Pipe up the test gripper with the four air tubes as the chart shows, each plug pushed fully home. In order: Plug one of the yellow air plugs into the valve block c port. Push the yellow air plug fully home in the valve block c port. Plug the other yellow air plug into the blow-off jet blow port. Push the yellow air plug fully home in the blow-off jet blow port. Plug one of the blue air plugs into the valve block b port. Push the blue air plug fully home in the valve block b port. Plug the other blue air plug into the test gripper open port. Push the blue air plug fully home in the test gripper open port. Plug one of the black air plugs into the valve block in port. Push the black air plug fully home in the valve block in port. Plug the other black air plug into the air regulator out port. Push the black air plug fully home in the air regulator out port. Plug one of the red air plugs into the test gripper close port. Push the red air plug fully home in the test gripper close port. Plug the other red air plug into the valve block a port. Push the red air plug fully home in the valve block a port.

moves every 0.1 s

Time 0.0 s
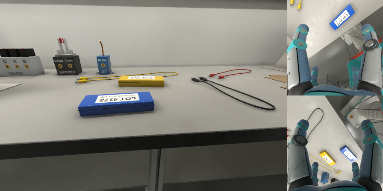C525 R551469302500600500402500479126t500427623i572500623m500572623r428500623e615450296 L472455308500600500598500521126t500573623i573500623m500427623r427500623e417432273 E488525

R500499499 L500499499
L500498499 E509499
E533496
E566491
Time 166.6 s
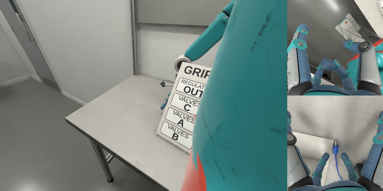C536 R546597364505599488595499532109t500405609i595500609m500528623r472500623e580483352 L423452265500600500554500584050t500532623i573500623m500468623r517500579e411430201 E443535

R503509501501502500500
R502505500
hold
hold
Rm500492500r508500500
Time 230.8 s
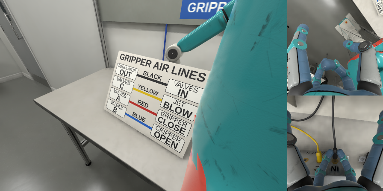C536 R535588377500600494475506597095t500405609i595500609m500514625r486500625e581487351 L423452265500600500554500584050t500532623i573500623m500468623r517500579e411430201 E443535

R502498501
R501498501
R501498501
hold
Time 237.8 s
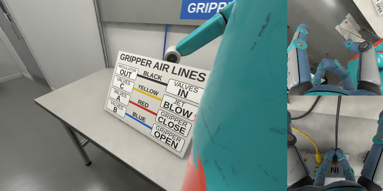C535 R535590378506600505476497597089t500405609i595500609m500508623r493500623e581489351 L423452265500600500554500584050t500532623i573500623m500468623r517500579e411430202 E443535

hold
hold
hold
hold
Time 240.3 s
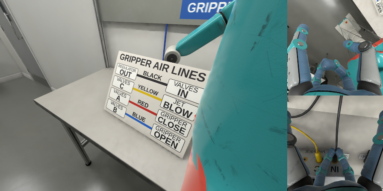C536 R535590378507600506476496597089t500405609i595500609m500508624r492500624e580489351 L423452265500600500554500584050t500532623i573500623m500468623r517500579e411430201 E443535

R500499497m500498498r502500499
R499499496r504500499
R498499496r504500498
R498498496m500494496r503500499
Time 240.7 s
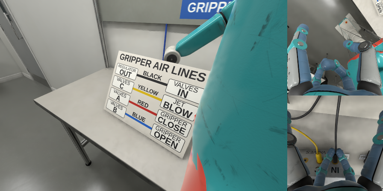C536 R535590377507600506476496597091t500405609i595500609m500511624r492500624e580489351 L423452265500600500554500584050t500532623i573500623m500468623r517500579e411430201 E443535

R498498497m500495498r502500499
Rm500496499
hold
Rm500497499
hold
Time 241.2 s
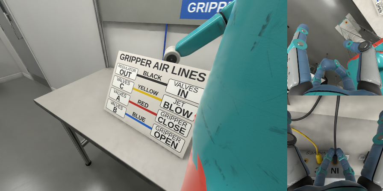C536 R534590377507600506476496597090t500405609i595500609m500510625r491500624e580489351 L423452265500600500554500584050t500532623i573500623m500468623r517500579e411430201 E443535

hold
R501498500
R501498501
hold
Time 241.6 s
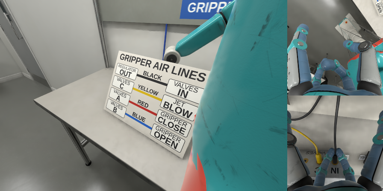C536 R535590377507600506476496597090t500405609i595500609m500509624r492500624e580489351 L423452265500600500554500584050t500532623i573500623m500468623r517500579e411430201 E443535

hold
R501498500
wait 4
R501498501
hold
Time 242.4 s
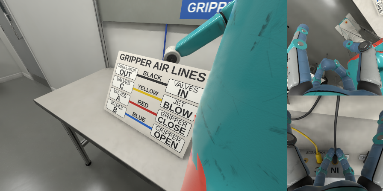C536 R535590377507600506476496597090t500405609i595500609m500509624r492500624e580489351 L423452265500600500554500584050t500532623i573500623m500468623r517500579e411430201 E443535

hold
hold
Rm500500499r499500499
Rm500506500r494500500
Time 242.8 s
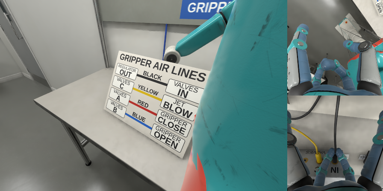C536 R535590378507600506476496597090t500405609i595500609m500509624r492500623e580489351 L423452265500600500554500584050t500532623i573500623m500468623r517500579e411430201 E443535

hold
Rm500506500r494500500
Rm500506500r494500500
Rm500506500r494500500
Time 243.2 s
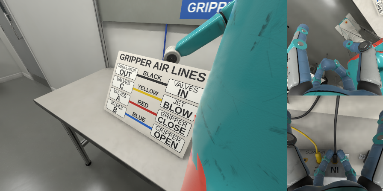C536 R535590378507600506476496597096t500405609i595500609m500515623r485500623e580489351 L423452265500600500554500584050t500532623i573500623m500468623r517500579e411430201 E443535

Rm500506499r494500499
Rm500506499r494500499
Rm500507500r493500500
Rm500508501r491500501
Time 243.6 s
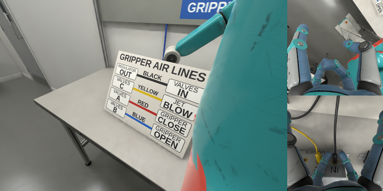C536 R535590378507600506476496597103t500405609i595500609m500522623r478500623e580489351 L423452265500600500554500584050t500532623i573500623m500468623r517500579e411430201 E443535

Rm500507501r492500501
hold
hold
R501489500r499500500e500489502
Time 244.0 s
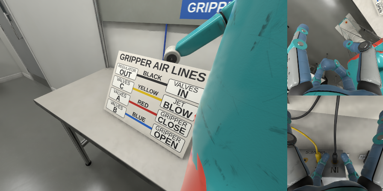C536 R535590377507600506476496597109t500405609i595500609m500528624r472500623e580489351 L423452265500600500555500584050t500532623i573500623m500468623r517500579e411430201 E443535

R501478500500501500500
R502470501500505501500
R504468502500510502500
R505468505499514502500
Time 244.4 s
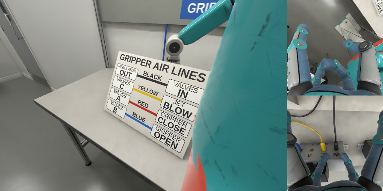C536 R536578379506600505486496599109t500405609i595500609m500528624r472500623e582479352 L423453265500600500554500584050t500532623i573500623m500468623r517500579e411431201 E443535

R506470507499515502500
R504476506499515502500
R502481503500515502500
R501484502500516501500
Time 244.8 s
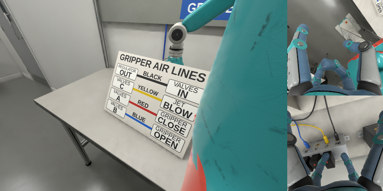C536 R537569381504600503509496599109t500405609i595500609m500528624r472500623e584471351 L423453265500600500554500584050t500532623i573500623m500468623r517500579e411431201 E443535

R501486501500516500500
R501487501500515500500
R501488500500515500500
R501489501500516500500
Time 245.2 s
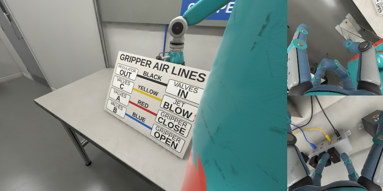C536 R537564381505600502533496594109t500405609i595500609m500528624r472500623e585467350 L423452265500600500554500584050t500532623i573500623m500468623r517500579e411431201 E443535

R501490501500516500500
R501491501500515500500
R500492500500515500500
R500492499500516500500
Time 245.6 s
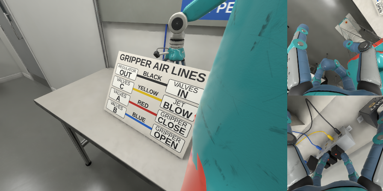C536 R537561381505600501554496584109t500405609i595500609m500528624r472500623e585465350 L423452265500600500554500584050t500532623i573500623m500468623r517500579e411431201 E443535

R501492499500516500500
R501493500500515500500
R501494500500515500500
R501494500500516499500
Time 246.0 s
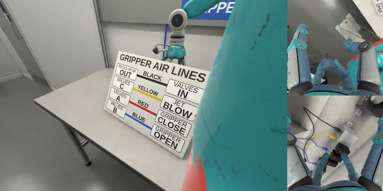C536 R537559382505600500572496569109t500405609i595500609m500528624r472500623e585464350 L423452265500600500554500584050t500532623i573500623m500468623r517500579e411431201 E443535

R500494499500516499500
R500494499500515499500
R500494499500515499500
R500495499499516499500
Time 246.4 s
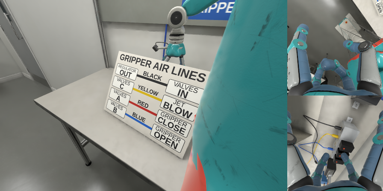C536 R537557381507600498587495550109t500405609i595500609m500528624r472500623e585463350 L423452265500600500554500584050t500532623i573500623m500468623r517500579e411431201 E443535

R500496498499515499500
R500496498500515498500
R499496498500515498500
R499497499500512499500
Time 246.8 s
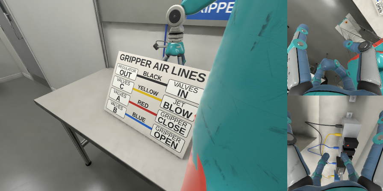C536 R537556381509600496595493529109t500405609i595500609m500528624r472500623e584464350 L423452265500600500554500584050t500532623i573500623m500468623r517500579e411431201 E443535

R500498499500508500500
R500498499500504500500
hold
hold
R501499499
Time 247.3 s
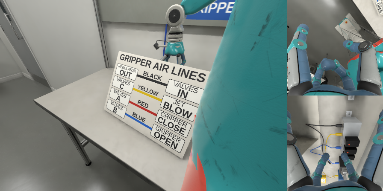C536 R537556381508600495597493524109t500405609i595500609m500528624r472500623e584464350 L423452265500600500554500584050t500532623i573500623m500468623r517500579e411431201 E443535

hold
B493500500
B481500500
B468500500
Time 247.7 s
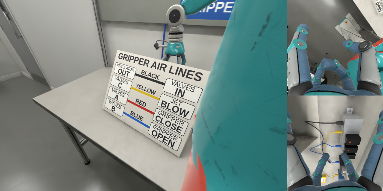C536 R537556380509599495597493524109t500405609i595500609m500528624r472500623e584463351 L423453265501600500554500584050t500532623i573500623m500468623r517500579e411430201 E443535

R505497497 B457500499
B448500499
B442500499
B439500499
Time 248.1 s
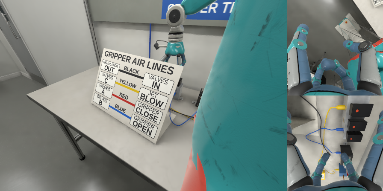C536 R537556380509600495597493524109t500405609i595500609m500528624r472500623e582464352 L423452265500600500554500584050t500532623i573500623m500468623r517500579e408430203 E443535

B439500498
B443500498
B450500498
B459500498
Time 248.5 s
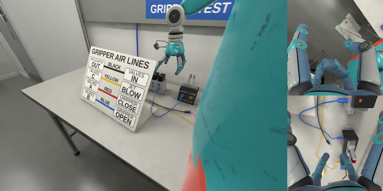C535 R536556381508600495597493524109t500405609i595500609m500528624r472500623e581464352 L423452265500600500555500584050t500532623i573500623m500468623r517500579e408431203 E443535

B471500498
B485500498
hold
hold
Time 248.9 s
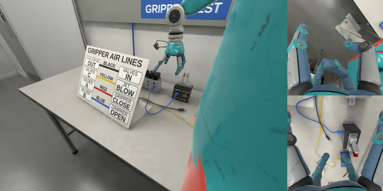C536 R537556380508600495597493524109t500405609i595500609m500528624r472500623e584464351 L423452265500600500554500584050t500532623i573500623m500468623r517500579e411431201 E443535

hold
hold
hold
hold
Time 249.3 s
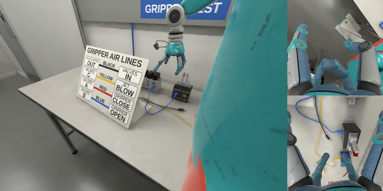C535 R537556381508600495597493524109t500405609i595500609m500528624r472500623e584464351 L423452265500600500554500584050t500532623i573500623m500468623r517500579e410431201 E443535

hold
hold
hold
R506502491500496500500 B500500500
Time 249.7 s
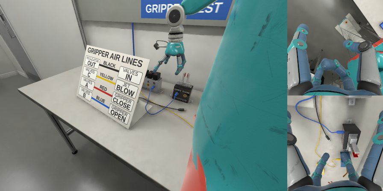C536 R537556380508600495597493525109t500405609i595500609m500528624r472500623e584464350 L423453265500600500554500584050t500532623i573500623m500468623r517500579e411431201 E443535

R510507484500492500500
R513512478500488500500
R515517475500485500500
R514521476500484499500
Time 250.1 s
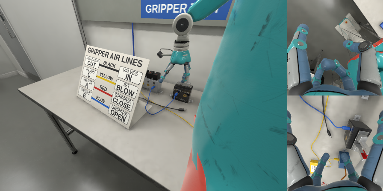C536 R542563371510599497590493543109t500405609i595500609m500528624r472500623e586461349 L423453265500600500554500584050t500532623i573500623m500468623r517500579e411431201 E443535

R512523479500484499500
R508524484499485500500
R504526487499486500500
R501528490500489500500
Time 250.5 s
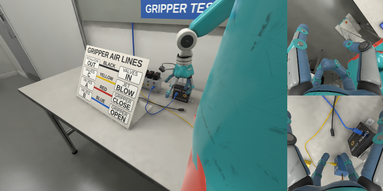C536 R545574364511599498578493562109t500405609i595500609m500528624r472500623e587468349 L423452265500600500555500584050t500532623i573500623m500468623r517500579e411431201 E443535

R500531491500491500500
R500534493500492500500
R500535495500492499500
R500528497501494500500
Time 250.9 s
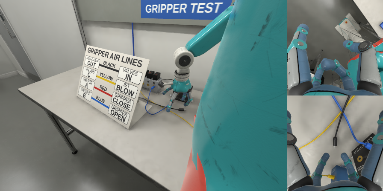C536 R545590361512599499570492571109t500405609i595500609m500528624r472500623e586482349 L423452265500600500554500584050t500532623i573500623m500468623r517500579e411431201 E443535

R499518498501496500500
R500509499500498500500
hold
R501498500
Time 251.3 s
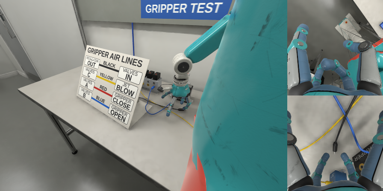C536 R544594361511599500568492573109t500405609i595500609m500528624r472500623e585487349 L423452265500600500554500584050t500532623i573500623m500468623r517500579e411431201 E443535

hold
hold
R500501500
R500504500
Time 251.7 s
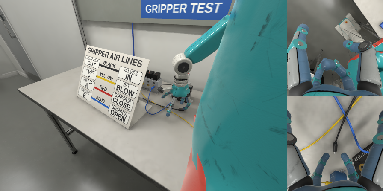C536 R544594361511599500568492573109t500405609i595500609m500528624r472500623e586487349 L423452265500600500554500584050t500532623i573500623m500468623r517500579e411431201 E443535

R501506499500501499500
R501506499
R500506499500501500500
R500505500
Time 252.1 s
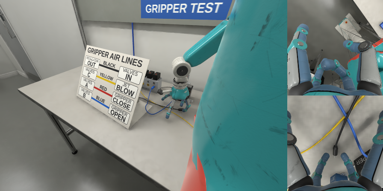C536 R545598361512599500569492572109t500405609i595500609m500528624r472500623e585490349 L423452265500600500554500584050t500532623i573500623m500468623r517500579e411431201 E443535

R500506499500501500500
R500505499
R500502499
hold
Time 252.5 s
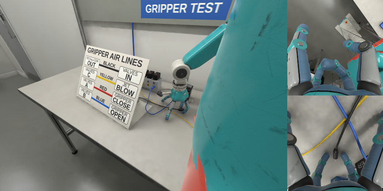C536 R544600361512599500570492571109t500405609i595500609m500528624r472500623e584492348 L423452265500600500554500584050t500532623i573500623m500468623r517500579e411431201 E443535

hold
hold
Rm500492500r507500500
hold
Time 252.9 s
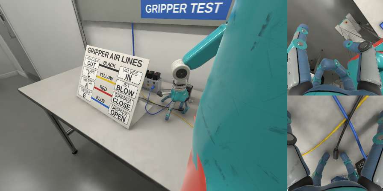C536 R544600361512599500570492571106t500405609i595500609m500525624r474500623e584492348 L423452265500600500554500584050t500532623i573500623m500468623r517500579e411431201 E443535

Rm500492499r508500500
Rm500495499r506500500
hold
Rm500498500
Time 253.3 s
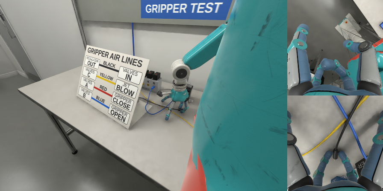C536 R544600361512599500570492571100t500405609i595500609m500519623r481500624e584492348 L423452265500600500554500584050t500532623i573500623m500468623r517500579e411431201 E443535

hold
hold
hold
hold
